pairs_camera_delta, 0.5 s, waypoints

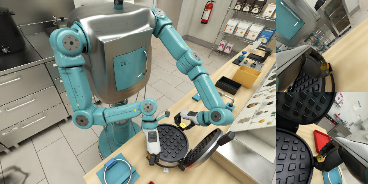R 62 275 601, -4 79 62, 8 62 -78, 28, tips 15 23 124, 21 66 125, 4 66 125. L 234 172 725, -9 71 70, 74 52 -43, 27, tips 15 -24 125, 21 -67 126, 4 -67 125. Base. Camera 1495, 4 -74 -67

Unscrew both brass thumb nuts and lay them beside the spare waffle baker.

R: position x=+0 y=+0 z=+0 grip=-23 thumb thumb_x=+5 thumb_y=+45 thumb_z=-21 index index_x=-1 index_y=-28 index_z=-13 middle middle_x=+1 middle_y=-16 middle_z=-7 | L: position x=-1 y=+0 z=+0 rotation rx=+0.1 ry=+0.0 rz=+0.0 grip=-20 thumb thumb_x=+3 thumb_y=-33 thumb_z=-12 index index_x=-1 index_y=+20 index_z=-7 middle middle_x=+1 middle_y=+10 middle_z=-4
